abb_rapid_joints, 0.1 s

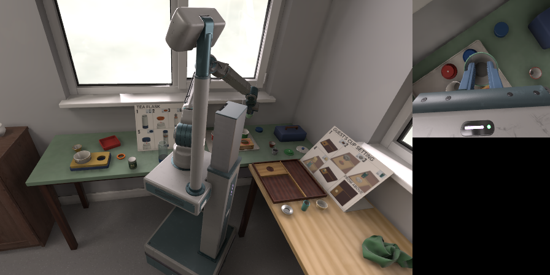R joints 72 43 -50 102 -101 -44 -85, -81 -601 215, 7 -51 -86, -99 -16 1, 22. Torso joints 500. Base. Camera -393 771 917, 34 -75 -56, -89 -46 7
MoveAbsJ [72.1,42.6,-50.4,102.1,-101.5,-43.8,-84.6], vmax, fine, tool0;
g_MoveTo 21.6;
Set_torso [500.3];
Set_base [0.0,0.0,0.0];

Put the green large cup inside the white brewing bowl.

MoveAbsJ [62.8,34.3,-53.1,108.7,-107.4,-43.2,-83.2], vmax, fine, tool0;
g_MoveTo 26.7;
